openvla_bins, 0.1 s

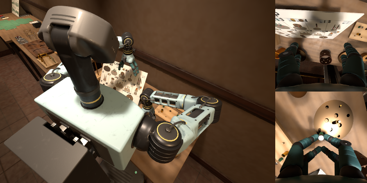R 67 200 840, 6 80 59, -93 27 -27, 8, tips 19 -12 131, 19 12 131, -19 6 129, -19 -6 129. L -64 -152 897, -2 69 72, 88 36 -31, 112, tips 19 66 131, 19 -66 131, -19 -66 131, -19 66 131. Base. Camera 857, 2 -69 -72

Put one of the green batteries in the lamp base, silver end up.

124 136 132 129 130 130 0 128 128 128 128 128 128 128 128 128 128 128 128 128 128 128 128 128 128 255 128 128 128 128 128 128 128 128 128 128 128 128 128 128 128
